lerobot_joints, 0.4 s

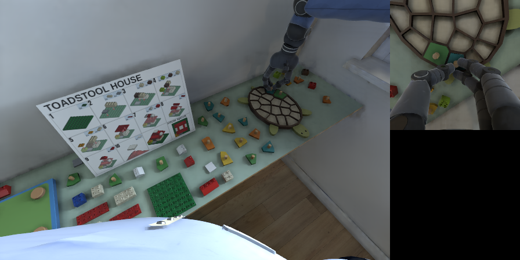R joints 104 31 -115 87 -73 13 61, 863 -211 46, 0 0 -100, 8 100 0, 0, tips 0 -12 177, 15 14 179, -15 6 176. Torso joints 608. Base. Camera 128 11 613, 56 13 -82, 22 -97 0
{"j1.pos": 104.4, "j2.pos": 30.8, "j3.pos": -115.4, "j4.pos": 87.4, "j5.pos": -72.8, "j6.pos": 12.6, "j7.pos": 60.6, "grip.pos": 0, "thumb_x.pos": 0.0, "thumb_y.pos": -11.6, "thumb_z.pos": 177.1, "index_x.pos": 15.2, "index_y.pos": 14.2, "index_z.pos": 178.6, "middle_x.pos": -15.2, "middle_y.pos": 5.7, "middle_z.pos": 176.1, "t1.pos": 607.8, "forward.pos": 0.0, "left.pos": 0.0, "turn_left.pos": 0.0}

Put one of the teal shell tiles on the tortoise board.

{"j1.pos": 104.4, "j2.pos": 30.8, "j3.pos": -115.4, "j4.pos": 87.4, "j5.pos": -72.8, "j6.pos": 12.6, "j7.pos": 60.6, "grip.pos": 3, "thumb_x.pos": 0.0, "thumb_y.pos": -14.7, "thumb_z.pos": 177.2, "index_x.pos": 15.2, "index_y.pos": 17.4, "index_z.pos": 178.9, "middle_x.pos": -15.2, "middle_y.pos": 8.8, "middle_z.pos": 176.0, "t1.pos": 607.8, "forward.pos": 0.0, "left.pos": 0.0, "turn_left.pos": 0.0}
